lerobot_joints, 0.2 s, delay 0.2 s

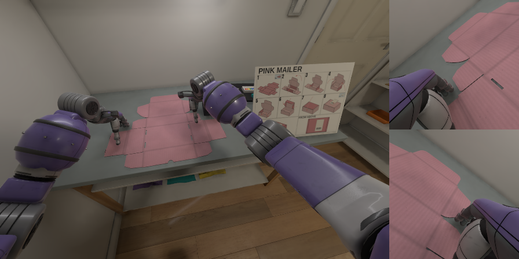R joints 90 13 -41 61 28 -76 28, 698 -117 810, -10 0 -99, 99 0 -10, 96, tips 15 -12 123, 21 106 124, 4 106 125, -13 107 122. L joints 76 29 -29 83 34 -82 17, 635 220 807, -11 1 -99, -99 9 11, 96, tips 15 12 123, 21 -106 124, 4 -106 125, -13 -107 122. Torso joints 349. Base. Head -11 46. Camera 188 -16 1230, 68 -14 -72, -20 -98 0
{"right_j1.pos": 89.9, "right_j2.pos": 13.3, "right_j3.pos": -41.4, "right_j4.pos": 60.9, "right_j5.pos": 27.7, "right_j6.pos": -76.1, "right_j7.pos": 27.7, "right_grip.pos": 100, "right_thumb_x.pos": 15.1, "right_thumb_y.pos": -12.1, "right_thumb_z.pos": 123.1, "right_index_x.pos": 21.1, "right_index_y.pos": 105.7, "right_index_z.pos": 124.2, "right_middle_x.pos": 4.0, "right_middle_y.pos": 106.4, "right_middle_z.pos": 125.3, "right_ring_x.pos": -12.5, "right_ring_y.pos": 106.8, "right_ring_z.pos": 121.6, "left_j1.pos": 75.6, "left_j2.pos": 28.9, "left_j3.pos": -28.6, "left_j4.pos": 83.4, "left_j5.pos": 34.1, "left_j6.pos": -81.7, "left_j7.pos": 16.6, "left_grip.pos": 100, "left_thumb_x.pos": 15.0, "left_thumb_y.pos": 12.0, "left_thumb_z.pos": 123.1, "left_index_x.pos": 21.1, "left_index_y.pos": -105.7, "left_index_z.pos": 124.2, "left_middle_x.pos": 4.0, "left_middle_y.pos": -106.2, "left_middle_z.pos": 125.3, "left_ring_x.pos": -12.5, "left_ring_y.pos": -106.9, "left_ring_z.pos": 121.6, "t1.pos": 349.5, "forward.pos": 0.0, "left.pos": 0.0, "turn_left.pos": 0.0, "pan.pos": -11.5, "tilt.pos": 45.7}

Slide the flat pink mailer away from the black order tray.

{"right_j1.pos": 87.4, "right_j2.pos": 13.9, "right_j3.pos": -41.7, "right_j4.pos": 64.3, "right_j5.pos": 26.6, "right_j6.pos": -76.5, "right_j7.pos": 29.5, "right_grip.pos": 100, "right_thumb_x.pos": 14.9, "right_thumb_y.pos": -12.0, "right_thumb_z.pos": 123.1, "right_index_x.pos": 21.1, "right_index_y.pos": 105.6, "right_index_z.pos": 124.3, "right_middle_x.pos": 3.9, "right_middle_y.pos": 106.3, "right_middle_z.pos": 125.3, "right_ring_x.pos": -12.6, "right_ring_y.pos": 106.7, "right_ring_z.pos": 121.6, "left_j1.pos": 71.6, "left_j2.pos": 30.6, "left_j3.pos": -27.9, "left_j4.pos": 88.5, "left_j5.pos": 33.9, "left_j6.pos": -82.0, "left_j7.pos": 18.4, "left_grip.pos": 100, "left_thumb_x.pos": 15.0, "left_thumb_y.pos": 12.0, "left_thumb_z.pos": 123.1, "left_index_x.pos": 21.1, "left_index_y.pos": -105.7, "left_index_z.pos": 124.2, "left_middle_x.pos": 4.0, "left_middle_y.pos": -106.2, "left_middle_z.pos": 125.3, "left_ring_x.pos": -12.6, "left_ring_y.pos": -106.9, "left_ring_z.pos": 121.5, "t1.pos": 349.5, "forward.pos": 0.0, "left.pos": -0.2, "turn_left.pos": 0.0, "pan.pos": -11.4, "tilt.pos": 45.7}
